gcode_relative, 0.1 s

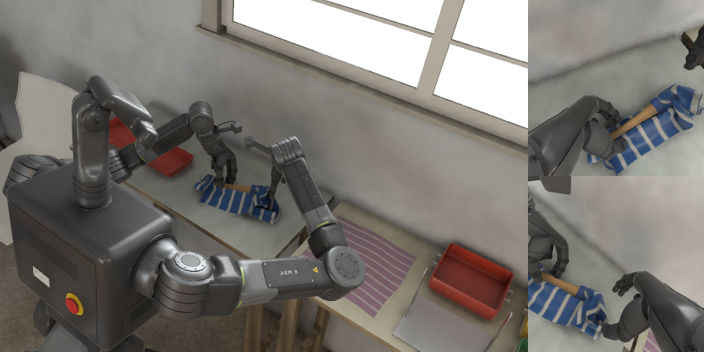R 557 -105 886, -7 14 -99, 97 23 -4, 60, tips 15 9 124, 23 84 125, 6 84 125, -10 40 66, -21 39 59. L 534 61 822, -39 -35 -85, -89 -8 45, 28, tips 15 -25 125, 24 -68 125, 7 -68 125, -10 -40 66, -21 -39 60. Base. Camera -319 -608 1757, 65 41 -64, 58 -81 7

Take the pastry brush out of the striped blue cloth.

T1 G91 G1 X0.0 Y0.0 Z0.0 A0.0 B0.0 C0.0 S60.2
T2 G91 G1 X-1.2 Y-0.7 Z-1.9 A0.0 B0.0 C0.0 S28.6
